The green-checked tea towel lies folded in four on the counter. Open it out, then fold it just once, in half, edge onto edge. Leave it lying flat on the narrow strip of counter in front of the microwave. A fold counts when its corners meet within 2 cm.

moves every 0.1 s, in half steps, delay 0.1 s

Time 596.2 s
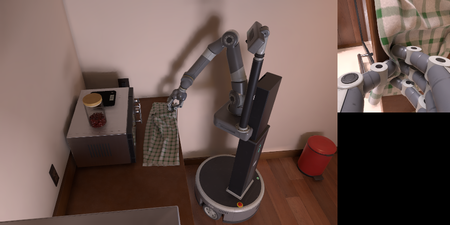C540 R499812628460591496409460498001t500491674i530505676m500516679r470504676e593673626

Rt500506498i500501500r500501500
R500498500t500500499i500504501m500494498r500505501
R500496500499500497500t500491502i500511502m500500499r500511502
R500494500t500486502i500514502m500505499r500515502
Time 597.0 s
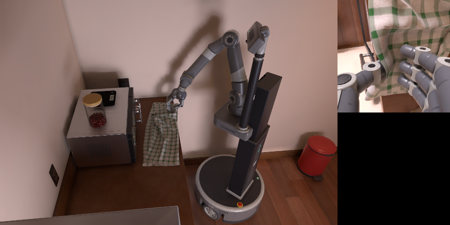C540 R499811628462592495407462498018t500479676i530519678m500520678r470519678e593673626

R490468502502498488500m500505500e503498495
R485460503501498485500t500493500i500507500m500507500r500507500
R485466508502498488500
R491482504502498492500
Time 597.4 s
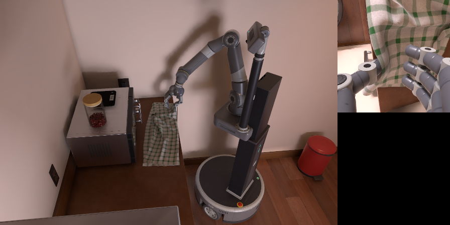C540 R497803629471596496404471496035t500470676i530528678m500528678r470528678e593672624

hold
hold
hold
R488488501501498494500t500498500i500502500m500502500r500502500
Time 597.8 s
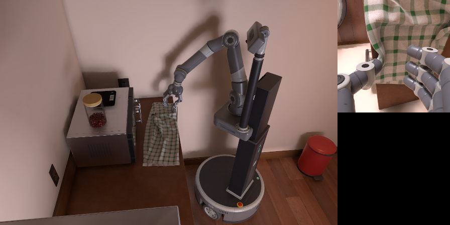C540 R496802629474596496404474496039t500468676i530530678m500530678r470530678e593673624

R474478502503498486500t500496500i500504500m500503500r500504500
R462484508502496483500m500503500r500503500
R457494514502496483500i500503500m500503500r500503500
R450498519502496483500
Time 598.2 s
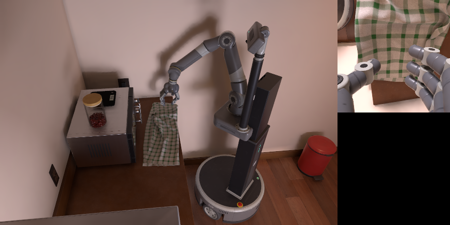C540 R492799630482598497402482493044t500465676i530533678m500533678r470533678e587675626

R440498516502496483500t500499500
R435498516502496483500t500499500i500501500m500501500
R436500519503496486500t500498500i500501500m500501500r500501500
R446500517503498490500
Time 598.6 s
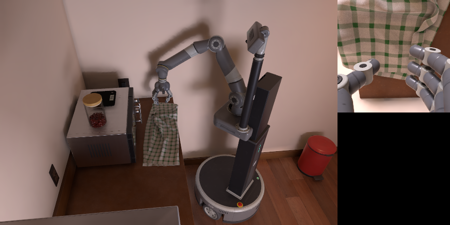C540 R478799634497600498401497490048t500464676i530534678m500535678r470535678e572684633

R455502513501498494500i500501500
R465506511
R471510508
R479514505
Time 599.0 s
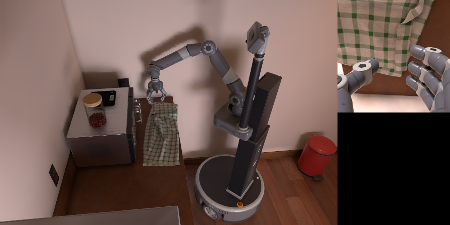C540 R469800637501600498401501489049t500462676i530535678m500535678r470535678e562692635

R487514504
R494508503
hold
R501500498
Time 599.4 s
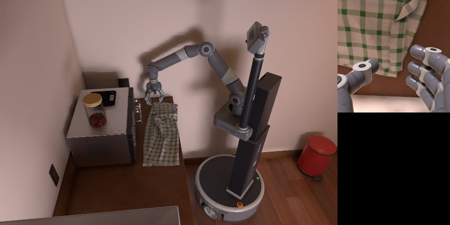C540 R466802638501600498401501489050t500462676i530535678m500535678r470535678e558695636

hold
R500500500t500503500i500497500m500497500r500497500
R497504505t500504499i500498500m500498500r500498500
R494508511501500503500t500504500i500497500m500497500r500496500
R493514514i500499500r500498500
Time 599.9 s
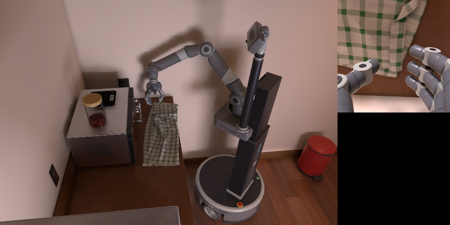C540 R466803638501600498401501489046t500464676i530534678m500534678r470534678e558695636

R493518519501500503500t500506499i500497499m500497499r500497499
R493522519t500501500i500499500m500499500r500499500
R496522516t500504499i500498500m500497500r500497500
R498520508501500503500t500502500i500498500
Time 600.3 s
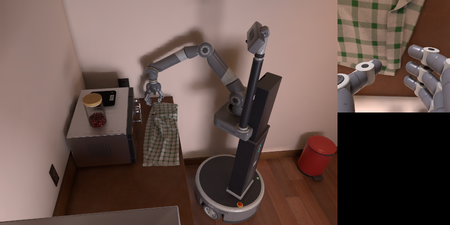C540 R464807642499600499401499489040t500468675i530532678m500531678r470531678e557697638

R500516504i500499500m500499500r500499500
R501514503t500507498i500497499m500497499r500497499
R499514502t500501500i500499500m500499500r500499500
Rt500504499i500498500m500497500r500497500
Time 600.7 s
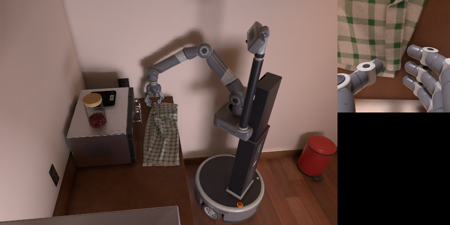C540 R464811643498600499401498489035t500471675i530530678m500529678r470529678e556699639

Rt500499501i500501501m500500501r500500501
Rt500497501i500499500
Rt500497501i500499500r500501500
hold
R500502500
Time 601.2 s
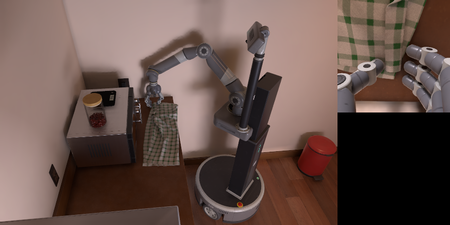C540 R464812643498600499401498489034t500471675i530529678m500528678r470528678e556699639

R500504500
R500506500
R500504500
R500504500
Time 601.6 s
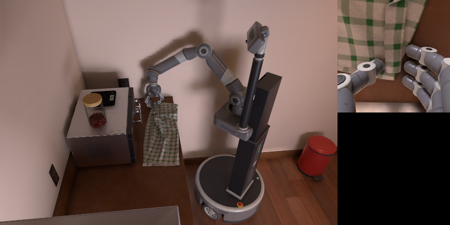C540 R464813643498600499401498489035t500470676i530528678m500528678r470528678e556700639

R499504502
R500504500
R500500500
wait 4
Rt500499501
Rt500500501i500499500m500498499r500498500
Rt500501500r500499500
R500500500i500500501
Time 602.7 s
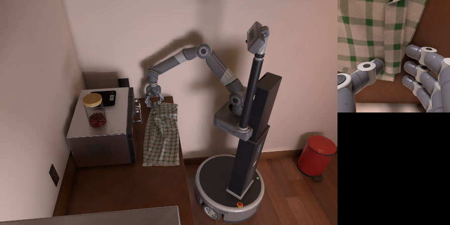C540 R464813643498600499401498489033t500470676i530528678m500527678r470527678e555700639

Rt500502499i500501500
R498500499t500505499i500498500m500498500r500498500
Rt500504500i500495500m500496500r500496500
R497500501t500504500r500495500
R497500501t500503500i500495500m500496500r500495500
R497498501t500501500i500499500m500500501r500499500
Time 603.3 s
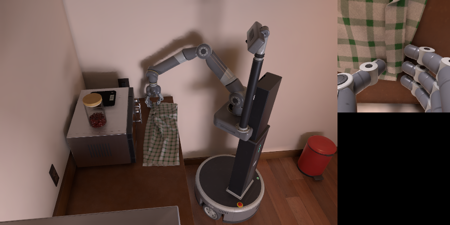C540 R463813643498600499401498489027t500474675i530526678m500524678r470525678e555700639

R496498500t500505499i500497499m500498500r500498499
Rt500510497i500495499m500496499r500496499
R498500499t500511496i500494498m500494498r500495498
Rt500502501i500497500m500496500r500497500
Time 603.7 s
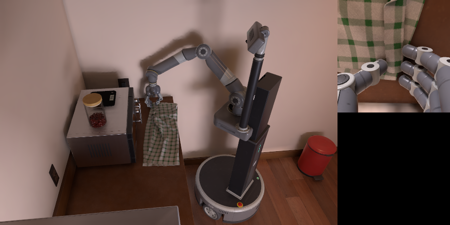C540 R462813643498600499401498489019t500479675i530521678m500522678r470521677e555700639

Rt500496502i500501501m500501501r500501501
Rt500499501i500500501m500500501r500500501
Rt500507498i500496499m500496499r500496499
Rt500509497i500495498
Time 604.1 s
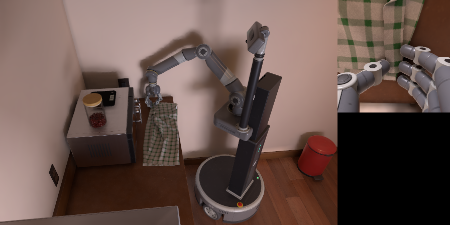C540 R462813643498600499401498489015t500481675i530519678m500519678r470519678e555700639

Rr500496499
Rt500502500i500499500m500499500r500499500
R497500501t500494502i500503501m500502501r500502501
R491498500499500502500t500490503i500505502m500504501r500505501
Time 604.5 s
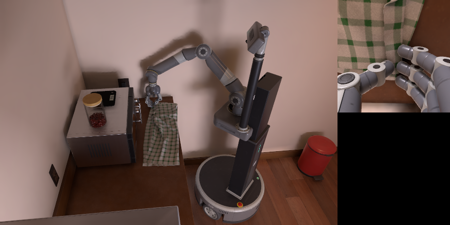C540 R462813643498600499401498489003t500489672i530515676m500515677r470515676e555700639

R488498498t500490503m500505501r500505501
R485500499501500503500t500493502i500503501r500504501
R483500498500500504500
R483498498
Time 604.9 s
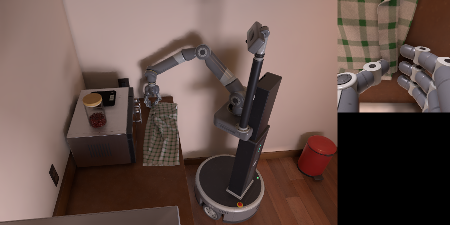C540 R460813643497600499401497489017t500480675i530519678m500519678r470519678e553701639

R483498498498500504500t500498500i500502500m500501500r500501500
R481500497
R481500497500500504500i500501500
R483500498
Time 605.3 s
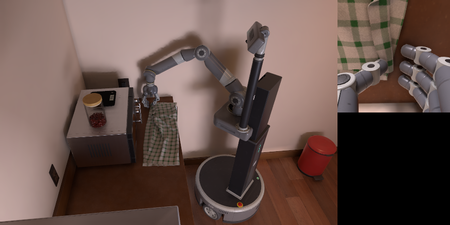C540 R456812643495600498401494489020t500477676i530521678m500521678r470520678e552703639

R488500498t500499500m500501500r500501500
R489500499499500502500
R491500500
hold
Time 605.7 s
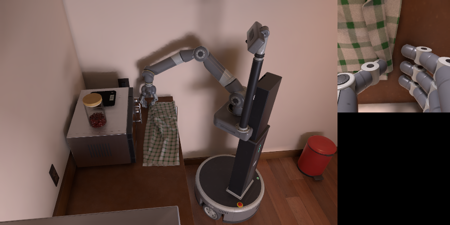C540 R452812642493600498401493489022t500476676i530521678m500521678r470521678e550705639

hold
hold
R499498502501500503500
R497500501
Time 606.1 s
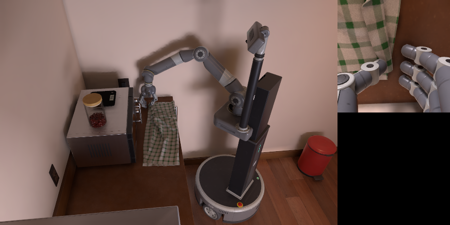C540 R452812642492600498401492489022t500476676i530521678m500522678r470521678e550705639

R494500499
R492500498499500502500
R490498497500500504500
R488498496500500504500
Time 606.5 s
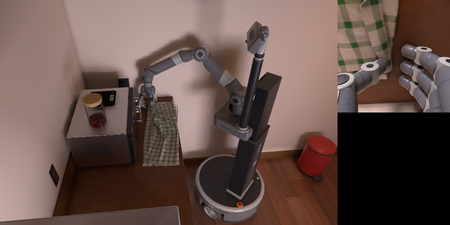C540 R450812642491600498401490489022t500476676i530521678m500522678r470521678e550705639

R485500494500500504500t500501500
R482500495499500506500
R482500495499500506500
R482500495499500506500t500500501
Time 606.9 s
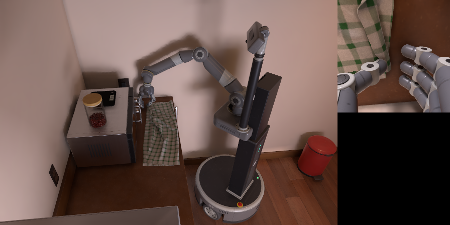C540 R447812641487599498401487489022t500476676i530521678m500522678r470521678e550706639

R480500494499500506500
R483500494502500505500
R487500495502500505500
R487500495500500504500
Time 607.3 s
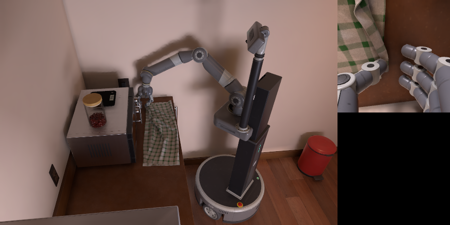C540 R443812640483599498402483489022t500476676i530521678m500522678r470521678e548706638

R487500495498500504500t500500499
R489500494500500504500
R493500496
hold
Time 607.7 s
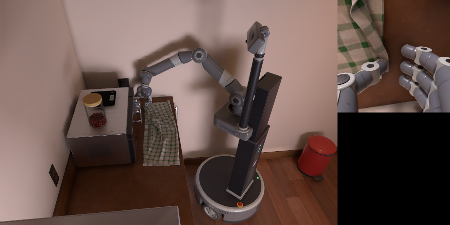C540 R440812639480598498403480489022t500477676i530521678m500522678r470521678e548707638

R498500504499500502500
R499500502
hold
hold
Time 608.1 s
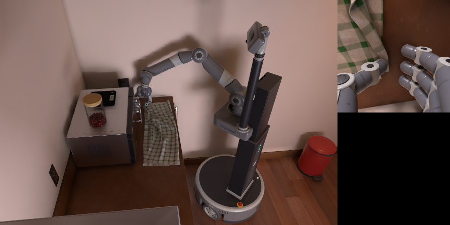C540 R440811639479598498403479489022t500476675i530521678m500522678r470521678e548707638

R497500501
R496500503
R492500503t500500501
R490500502499500502500
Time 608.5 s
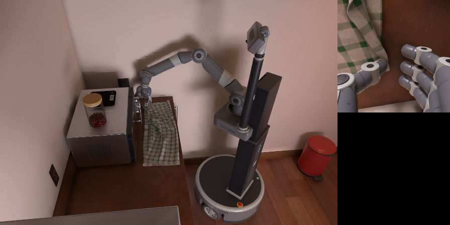C540 R439811639479598498403479489022t500476675i530521678m500522678r470521678e548707638

R487500503
R485498503501500503500
R486500502
R488500501499500502500
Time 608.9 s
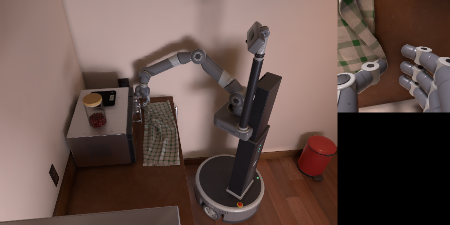C540 R436811640478598498403478489022t500476676i530521678m500522678r470521678e546709638

R487500503t500500499
R489498503499500502500
R493500501
R496498500
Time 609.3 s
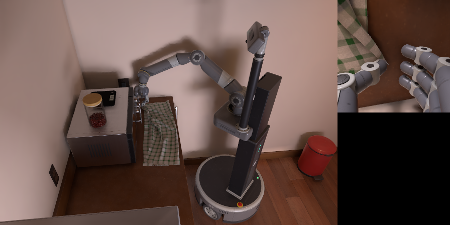C540 R434811640477597497403477489022t500476676i530521678m500522678r470521678e545711638

hold
hold
hold
R500494500t500498500i500502500m500502500r500502500
R500488500t500497500i500503500m500503500r500503500
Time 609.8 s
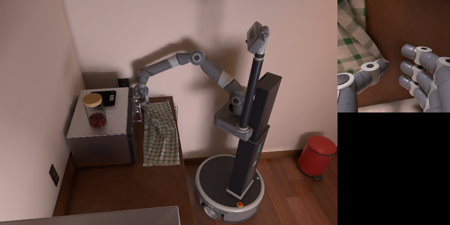C540 R433811640477597497403477489022t500476676i530521678m500522678r470521678e544711638

R499480497i500503500
R499476497501500498500t500497500i500503500m500503500r500503500
R496480498502500496500
R498486499500500496500t500498500i500503500m500502500r500503500
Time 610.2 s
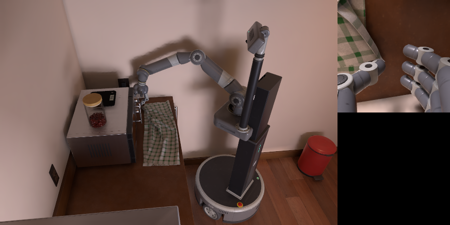C540 R433807640477597497403477489028t500473676i530524678m500524678r470524678e545710637

R504492500499500493500t500498500r500502500
R513498500500500491500t500497500i500503500m500502500r500502500
R521500498501498489500t500498500m500502500
R527500496503498486500t500497500i500502500m500503500r500502500
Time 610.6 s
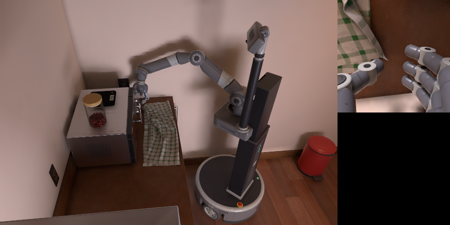C540 R435806639483599497402483489033t500471676i530527678m500527678r470527678e544711635

R530500498503498486500t500498500r500502500
R528500499503496486500t500497500i500503500m500503500r500503500
R522500500502496488500t500498500i500502500
R514502498500498491500m500501500
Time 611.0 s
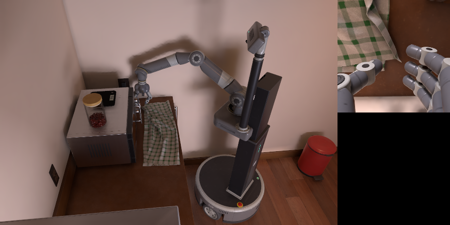C540 R441806639493600499401493486038t500468676i530530678m500530678r470529678e543710634

R507502499
hold
R502498501
hold
R500500500
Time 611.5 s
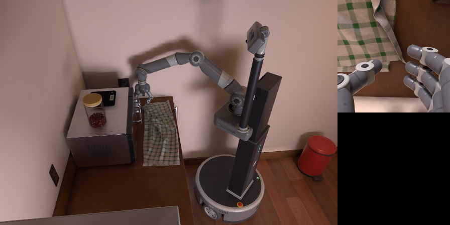C540 R443806639496600499401496485040t500467676i530530678m500530678r470530678e542710633

R498500495501498498500t500501500i500499500m500499500r500499500
R495500488500496496500t500501500
R491500482500492496500t500503499i500498499m500498499r500498499
R491502478500490496500t500503500i500498500m500498500r500498500
R491502478500492496500
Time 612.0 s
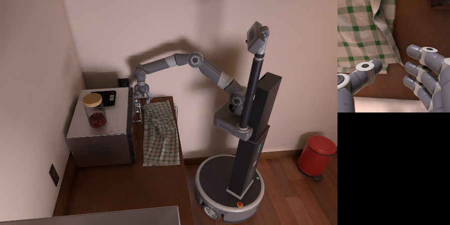C540 R442806636499600499402498482038t500468676i530529678m500530678r470530678e540712631

R494502481501494498500t500506499i500497500m500497500r500497500
R497508487501494498500t500501500i500499500m500499500r500499500
R499512493t500499500
R499516493500498500500t500498501
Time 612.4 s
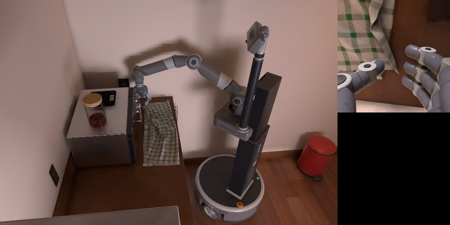C540 R441807632501600499403501477032t500472675i530527678m500527678r470527678e538714629

R499516493
R500514496
R501512498
hold
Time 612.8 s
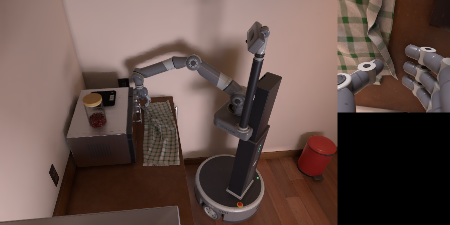C540 R440810631501600499403501476034t500470676i530527678m500527678r470527678e537716629

hold
R500500500
hold
hold
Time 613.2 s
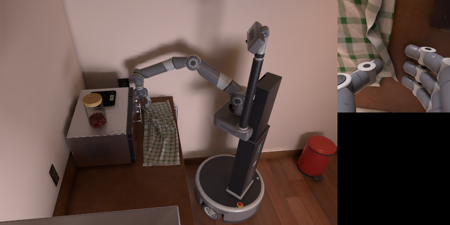C540 R440811631501600499403501476034t500470676i530527678m500527678r470527678e537716629

R500500500
R500504500
R500506500
R501504503
R501504503
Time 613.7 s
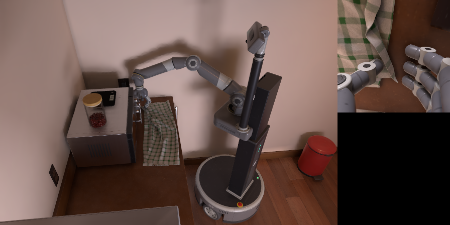C540 R440812631501600499403501476034t500470676i530527678m500527678r470527678e537716629

R500504500
R500506500
R500504500
R500502500
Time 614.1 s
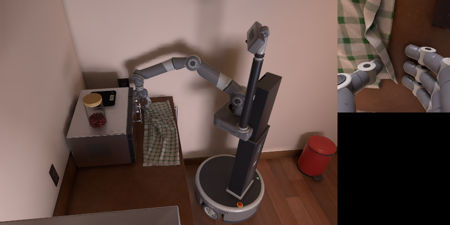C540 R440813631501600499403501476034t500470676i530527678m500527678r470527678e537717629

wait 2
R502500501t500501500
Rt500504499i500498500m500498500r500498500
R504500502t500504500i500497500m500497500r500497500
R504500502t500503499i500499500m500499500r500499500
